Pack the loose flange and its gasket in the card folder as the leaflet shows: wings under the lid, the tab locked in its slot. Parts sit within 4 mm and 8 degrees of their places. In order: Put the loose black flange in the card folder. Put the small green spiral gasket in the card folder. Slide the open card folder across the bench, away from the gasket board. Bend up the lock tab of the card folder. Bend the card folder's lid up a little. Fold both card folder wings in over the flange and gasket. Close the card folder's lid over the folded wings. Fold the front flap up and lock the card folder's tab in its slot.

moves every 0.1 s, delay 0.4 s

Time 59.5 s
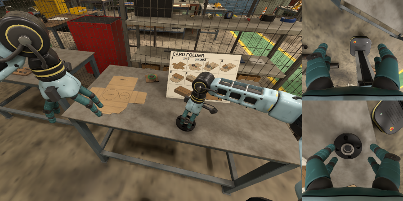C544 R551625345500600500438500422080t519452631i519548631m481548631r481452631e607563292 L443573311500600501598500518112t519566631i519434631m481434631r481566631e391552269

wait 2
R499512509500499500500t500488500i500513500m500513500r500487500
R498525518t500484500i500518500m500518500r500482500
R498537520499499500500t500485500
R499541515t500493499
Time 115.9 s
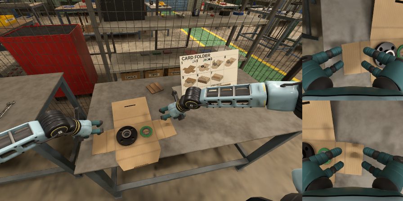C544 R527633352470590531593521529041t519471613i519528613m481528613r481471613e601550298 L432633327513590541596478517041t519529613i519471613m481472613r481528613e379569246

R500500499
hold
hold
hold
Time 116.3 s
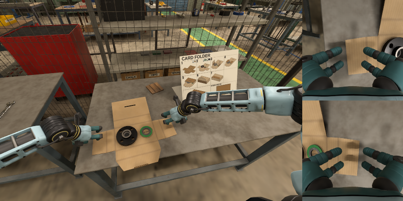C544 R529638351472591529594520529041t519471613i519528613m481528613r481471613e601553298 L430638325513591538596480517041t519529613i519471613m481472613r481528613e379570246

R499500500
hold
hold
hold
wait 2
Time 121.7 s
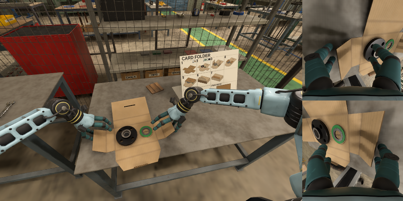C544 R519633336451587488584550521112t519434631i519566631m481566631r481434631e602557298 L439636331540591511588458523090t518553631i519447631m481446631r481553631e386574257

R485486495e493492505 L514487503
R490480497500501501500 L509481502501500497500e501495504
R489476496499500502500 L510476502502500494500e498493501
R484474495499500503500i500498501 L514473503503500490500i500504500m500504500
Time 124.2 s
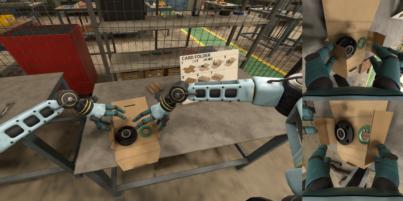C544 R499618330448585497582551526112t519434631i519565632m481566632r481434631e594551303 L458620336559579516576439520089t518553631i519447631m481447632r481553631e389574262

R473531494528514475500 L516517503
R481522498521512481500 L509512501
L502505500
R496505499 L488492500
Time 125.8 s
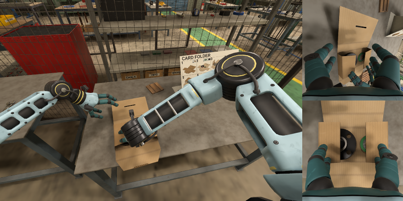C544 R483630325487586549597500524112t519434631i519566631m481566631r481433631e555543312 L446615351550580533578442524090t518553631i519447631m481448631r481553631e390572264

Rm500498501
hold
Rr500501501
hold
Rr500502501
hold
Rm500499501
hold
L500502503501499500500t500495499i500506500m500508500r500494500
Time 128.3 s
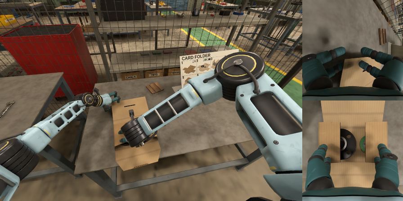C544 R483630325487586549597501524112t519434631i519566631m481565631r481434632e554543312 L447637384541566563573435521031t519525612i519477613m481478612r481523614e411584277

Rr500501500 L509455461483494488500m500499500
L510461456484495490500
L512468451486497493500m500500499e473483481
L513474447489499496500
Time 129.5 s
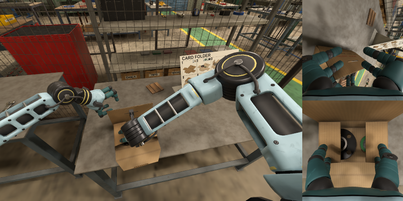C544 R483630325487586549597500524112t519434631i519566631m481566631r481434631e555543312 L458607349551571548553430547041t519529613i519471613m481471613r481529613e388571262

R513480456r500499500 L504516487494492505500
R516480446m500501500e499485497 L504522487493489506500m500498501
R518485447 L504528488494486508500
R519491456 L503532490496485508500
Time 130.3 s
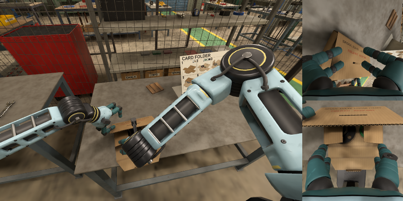C544 R488623309487586550597501524112t519434631i519566631m481566631r481433631e555539311 L461620335532583545550445566041t519529613i519471613m481472612r481529613e387572260

R508510488498515508500 L499521501502492503500
R505510492497525514500 Lm500496502
R503509495496532519500 Lm500496502
R502509497495536522500 L500504501m500495504
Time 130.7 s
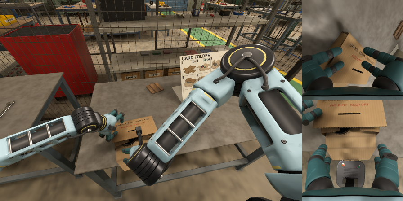C544 R493624300487586549597501524112t519434631i519566631m481566631r481433631e555539311 L460630334519585548544448574041t519529613i519471613m481473612r481529613e389576262

R502510497495537523500 Lm500494504
R502510497495537523500e505528501 Lm500493505
R502511497496537522500 Lm500492505
R502511497496538522500
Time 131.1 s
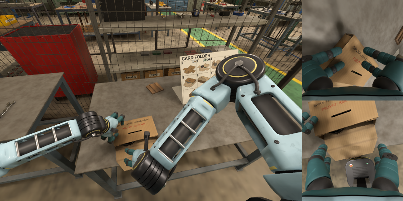C544 R494627298487586550599516498112t519434631i519566631m481566631r481433631e555544313 L460633334515585550541448575041t519529613i519471613m481474611r481529613e391578263

R501510497495538522500 Lm500491506
R501510497495538523500 Lm500490506
R501509497495537523500
R501511498496536522500 Lm500489506
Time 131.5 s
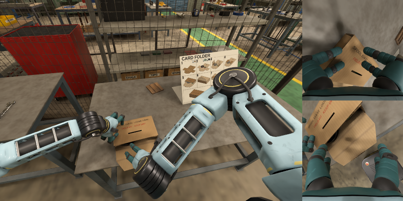C544 R494630297487585551583538459112t519434631i519566631m481566631r481433631e557554314 L460633334515585550541448576041t519529613i519471613m481474611r481529613e391579263

R501517498497531518500
R501523498497524514500 Lm500488506
R502519498498515509500
R501512498499507505500 Lm500487506
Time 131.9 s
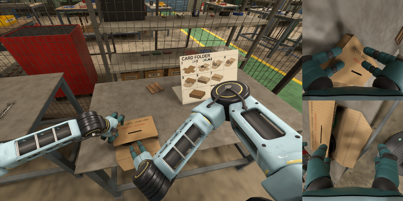C544 R494633297487584552548551429112t519434631i519566631m481566631r481433631e560564313 L460633334515585550541449576041t519529613i519471613m481474611r481529613e391578263

R501505499 Lm500487507
Lm500486507
hold
Lm500485506
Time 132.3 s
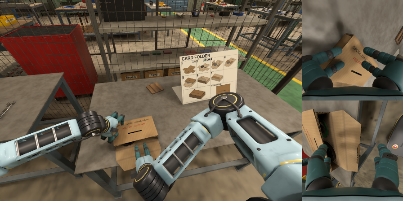C544 R494639296488584553521554418112t519434631i519566631m481566631r481433631e561573311 L460633334515585550540449576041t519529613i519471613m481474612r481529613e391578263

hold
Lm500484506
R501500501
hold
Lm500483506
hold
Lm500482506
hold
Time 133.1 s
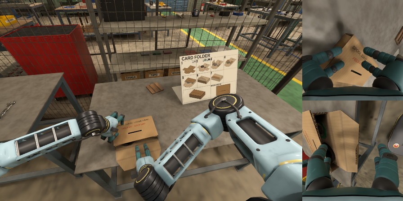C544 R494640296488584553520554418112t519434631i519566631m481566631r481433631e561574311 L460633334515585550540449576041t519529613i519471613m481473612r481529613e391578263

Lm500482506
hold
Rt500512500i500488500m500488500r500512500 Lm500481506
hold
Rt500511499i500490499m500489499r500511499
Rt500511499i500491499m500490499r500511499 Lm500480506
Rt500512497i500490500m500489499r500512499
Rt500513489i500489495m500488492r500513492
Rt500518483i500489490m500487487r500515487 Lm500480506
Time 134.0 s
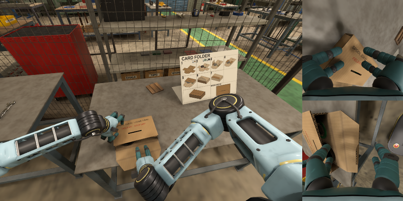C544 R494640296488584553520554418099t519443632i519558632m481557632r481442632e561574311 L460633335515585550540449576041t519529613i519471613m481473613r481529613e391578263

Rt500514485i500484483m500484483r500516483
Rt500510489i500485484m500487486r500513486 Lm500479506
Rt500503496i500488488m500490490r500509490
Rt500502497i500496495m500496496r500503496
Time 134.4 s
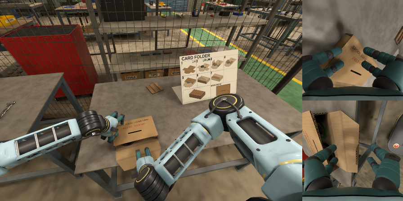C544 R494640296488584553520554418072t519458627i519546631m481544629r481456629e561574311 L460633335515585550540449576041t519529613i519471613m481472613r481529613e391578263

Ri500498497m500498497r500502497
Rt500501500i500499500m500499500r500501500 Lm500479505
Rt500503499i500495498m500495498r500505498 Lm500478505
Rt500501500i500498499m500499500r500500499
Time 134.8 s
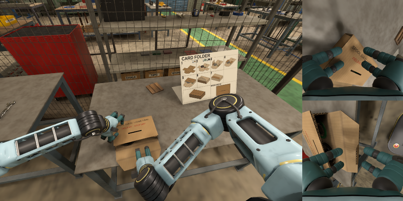C544 R494640296488584553520554418039t519473611i519528613m481528612r481473612e561574311 L460632335515585550540449576041t519529613i519471613m481472613r481529613e391578263

Rt500502499i500497499m500497499r500503499
Rt500499500i500501499m500502500r500498500
hold
Rm500502500
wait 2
R500512501e497501500 L500507500m500478505
R499523502 L499508500
R499530503
R500529506
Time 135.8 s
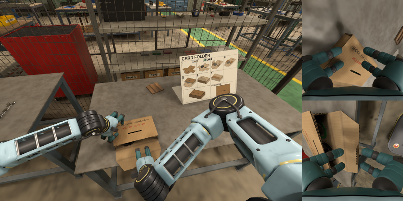C544 R494640296488584553520554418034t519475609i519525610m481525610r481475609e561574311 L460632335515585550540449576041t519529613i519471613m481472613r481529613e391578263

R497520514
R495510522
R494495521 Lm500477506
R496482516
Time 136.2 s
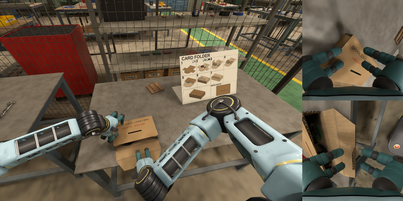C544 R494646297488584553520554418034t519475609i519525610m481525610r481475609e560575311 L460632335515585550540449576041t519529613i519471613m481472613r481529613e391578263

R497469512
R497461513e506477505
R495458517e506472506
R493458524e507472505
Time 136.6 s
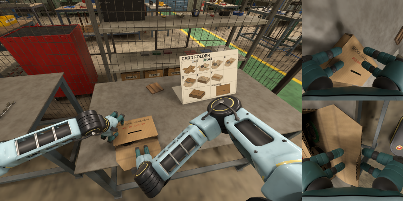C544 R492649303488584553520554418034t519475609i519525610m481525610r481475609e561576310 L460632335515585550540449576041t519529613i519471613m481472613r481529613e391578263

R491461530m500499499 L500508500
R490465535i500499499
R490471541
R489476544m500498499
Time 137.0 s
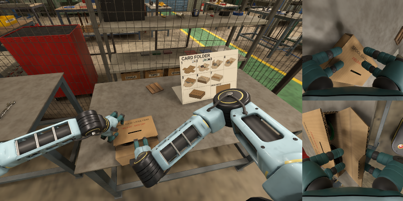C544 R491638307488584553520554418034t519475609i519526610m481526610r481475609e563570312 L460632335515585550540449576041t519529613i519471613m481472613r481529613e391578263

R489484543 Lm500476505
R489491540500500500500
R488501531495500499500
R487508523490500498500
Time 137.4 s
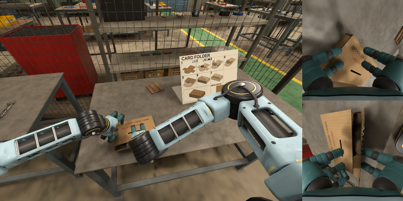C544 R488627318488584553520554418034t519475609i519525610m481526610r481475609e566562313 L460632335515585550540449576041t519529613i519471613m481472613r481529613e391578263

R488512517484500496500
R489514513480501495500m500498498
R492515510478501494500m500498499
R494514507476501494500i500500501e483506500
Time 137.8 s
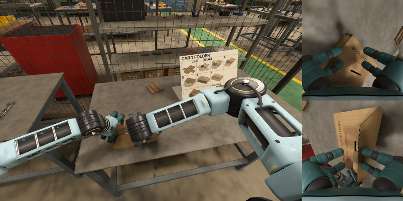C544 R485625329488586550521552417034t519475609i519525609m481526610r481475609e566560313 L460632335515585550540449576041t519529613i519471613m481472613r481529613e391578263

R496514505476500494500e480505500
R496514504475500494500i500501501m500500501e479507499
R497515503475500494500e477511498
R498515502476500494500i500501502m500501502
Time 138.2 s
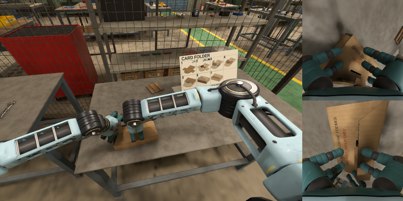C544 R482629332494595531523532408033t519475609i519524609m481524608r481475609e562562314 L460632335515585550540449576041t519529613i519471613m481472612r481529613e391578263

R498514501478500494500
R499514500480500495500m500501502
R499511499486500497500m500502502
Rm500502502
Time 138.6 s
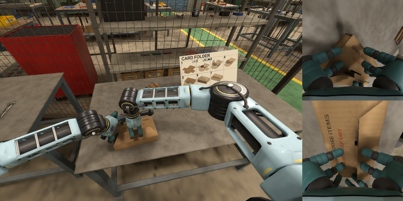C544 R481632333500600505524504403033t519475609i519525609m481524608r481475609e556564313 L460632335515585550540449576041t519529613i519471613m481472612r481529613e391578263

hold
hold
Ri500501502m500503503
hold
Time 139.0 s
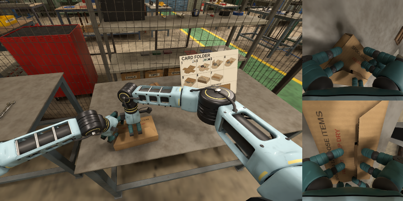C544 R481635333505599484524483404033t519475609i519525609m481524609r481475609e549567312 L460632335515585550540449576041t519529613i519471613m481472612r481529613e391578263

Ri500502502
hold
R500506499m500503503
hold
Rm500504503
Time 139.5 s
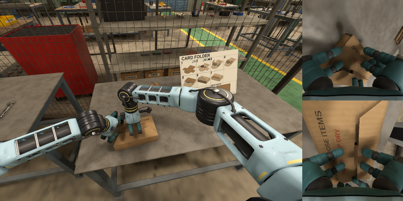C544 R481635333505598483524482405033t519475609i519525609m481524609r481475609e548567312 L460632335515585550540449576041t519529613i519471613m481472612r481529613e391578263

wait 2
R500507497498500499500t500512500i500489501m500489501r500512500
R500507496495500498500i500488500m500488500
R501507495493500498500t500505500r500508500
R500508496492500497500t500503499i500494499m500494499r500505499
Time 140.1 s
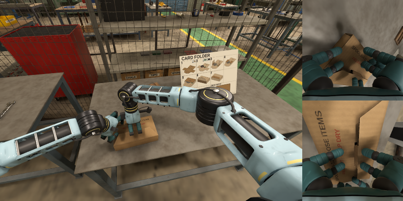C544 R481635333505598483524482405034t519475609i519525609m481525609r481475609e548568312 L460632335515585550540449576041t519529613i519471613m481472612r481529613e391578263

R500508496492500497500t500502500i500494500m500494500r500502500
R500508496492500497500t500501499i500498499m500499499r500501499
R501507496492500497500t500502499i500496498m500496498r500503498
R501507496492500497500t500502498i500495498m500495498r500504498
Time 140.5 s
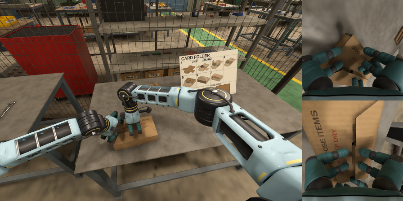C544 R481635333506597478524477406018t519485609i519519610m481519610r481485609e546568312 L460632336515585550540448576041t519529613i519471613m481472612r481529613e391578264

R501506495491500497500r500504498
R501506495491500497500
R501506495491500497500t500501500
R501506496490500497500i500498500m500498500
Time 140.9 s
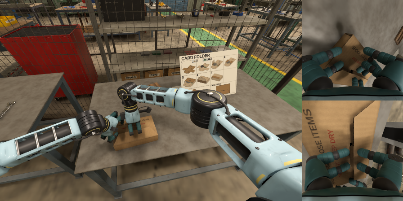C544 R482635331509595469523468408014t519487609i519517608m481516608r481487608e543569311 L460632335515585550540449576041t519529613i519471613m481472612r481529613e391578263

R501507496490500497500r500501500
R501506495490500497500
hold
hold
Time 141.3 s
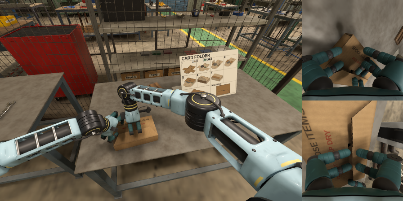C544 R482635330511591460522459412009t519489607i519514607m481514606r481490607e538570309 L460632335515585550540449576041t519529613i519471613m481472612r481529613e391578263

hold
hold
hold
R501506496498499499500m500499500
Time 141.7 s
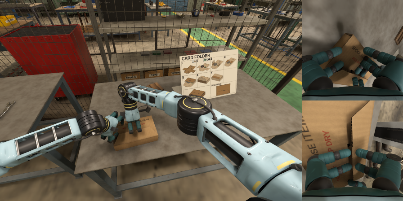C544 R482635329513587452521451415008t519489607i519513607m481513607r481490607e532571307 L460632335515585550540449576041t519529613i519471613m481472612r481529613e391578263

R501506498504499500500i500499500m500499500r500501500
R501506499512499502500t500499500i500501500m500501500r500499500
R500505500518499504500t500497500i500503500m500503500r500497500
R500503501521500506500
R500502502522500506500
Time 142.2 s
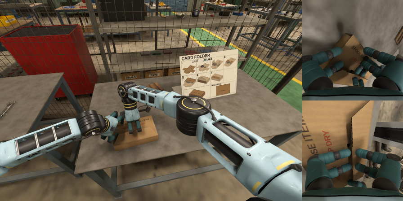C544 R482635329513587453521451415008t519489607i519513607m481513607r481490607e532571306 L460632335515585550540449576041t519529613i519471613m481472612r481529613e391578263

R500501502523500507500
R500502502524500506500
R500503502523500507500i500501501m500501501
R500504503521500506500m500501502
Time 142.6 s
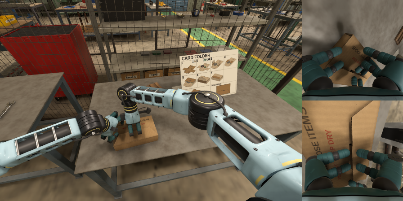C544 R482636330510595470523469408012t519487607i519515606m481515606r481488607e542570310 L460632335516585550540449576041t519529613i519471613m481472612r481529613e391578263

R500506503519500506500i500500502
R500506502514500504500m500500502
R500501500498500499500 L500500500500500500500
R501501499492500498500
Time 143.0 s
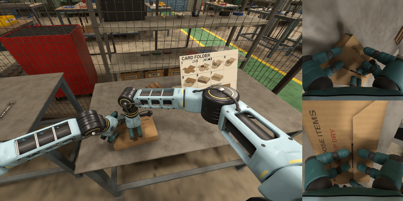C544 R482636332503600495524495403014t519486607i519517606m481516606r481487607e552567313 L460632335515585550540449576041t519529613i519471613m481472612r481529613e391578263

R500501499492500498500
hold
Lm500479503
Lm500480503
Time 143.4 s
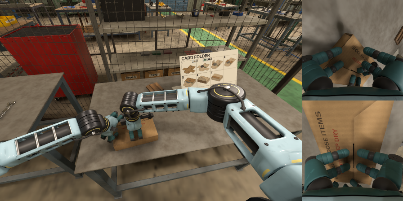C544 R481636333500600505524505403013t519486607i519516607m481516606r481487607e555565313 L460632335516585549540449576041t519529613i519471613m481471613r481529613e391578263

R501500497t500493501i500507502m500507502r500493501 L499502499m500481502
R501489497t500483508i500522511m500522511r500482508 L499491498m500482502
R502476496t500479512i500532517m500532517r500479511 L498478497
R509465495i500531515m500531515r500482510 L493466492m500485500
R519458494t500491505i500518507m500518507r500489506 L486458486m500499497
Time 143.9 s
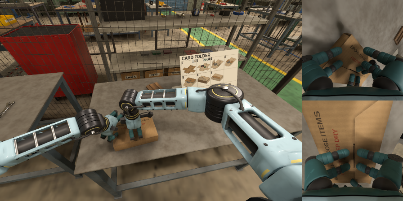C544 R481636332501600500524500403013t519486607i519516607m481515607r481487607e554566312 L460631334516586549540449576041t519529613i519471613m481469615r481529613e391578262

R534456493i500498498m500498498 L476456478m500507495
R545456491i500491496m500491496 L467456471m500507495
R552457489i500491496m500491496 L462456466
R552459488 L462459466
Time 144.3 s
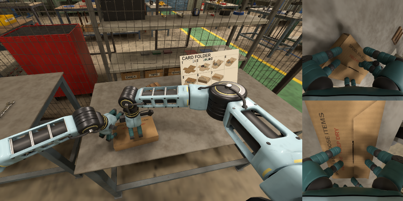C544 R482631331501600501524500403061t519466618i519543623m481542623r481468617e556563312 L460626333516585550540449576041t519529613i519471613m481462619r481529613e390576262

R539470490 L472470474m500501499
R524483493 L484483485
hold
hold
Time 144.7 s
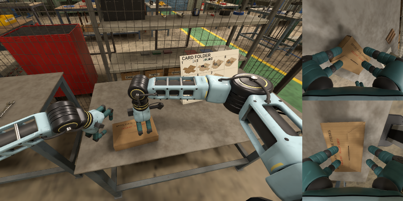C544 R494617329500600501524501403062t519462620i519540621m481540621r481463620e569556312 L451613326516585550540448576041t519529613i519471613m481470614r481529613e382569252

R502500500499500499500
hold
hold
hold
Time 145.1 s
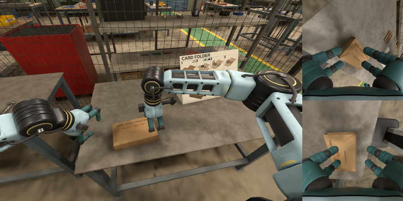C544 R503610327500600501524501403060t519462620i519538620m481538620r481463620e578553311 L443605320516585550540448576041t519529613i519471613m481471613r481529613e377564244

hold
R500500499
R500500498
hold
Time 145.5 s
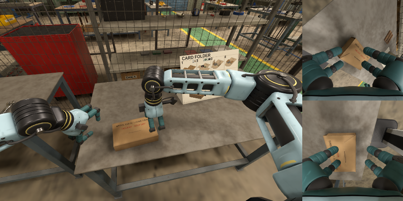C544 R503610327501600500524500403060t519462620i519538620m481538620r481463620e579553310 L443605320516585550540449576041t519529613i519471613m481471613r481529613e378564243

R501500498
hold
hold
hold
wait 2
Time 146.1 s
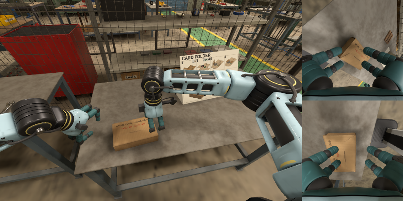C544 R503610326501600500524500403060t519462620i519538620m481538620r481463620e578553310 L443605320516585550540449576041t519529613i519471613m481471613r481529613e378564243

hold
hold
hold
hold
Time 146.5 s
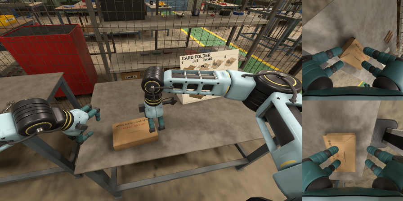C544 R503610326501600500524500403060t519462620i519538620m481538620r481463620e579553310 L443605320516585550540449576041t519529613i519471613m481471613r481529613e378564243

hold
hold
hold
hold
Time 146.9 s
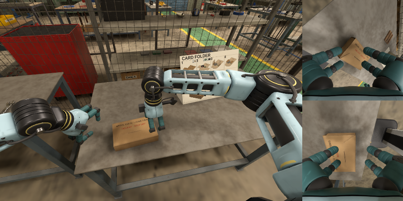C544 R503610326501600500524500403060t519462620i519538620m481538620r481463620e579553310 L443605320516585550540449576041t519529613i519471613m481471613r481529613e378564243

done
